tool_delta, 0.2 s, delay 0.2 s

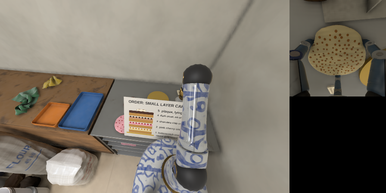R 282 740 474, 0 100 0, -75 0 66, 130, tips 0 -74 146, 63 36 147, -64 37 146. Base. Camera 754, 0 77 63, 100 0 0

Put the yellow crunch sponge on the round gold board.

R500500500500500500430t500525502i467481501m533480501 B500500500
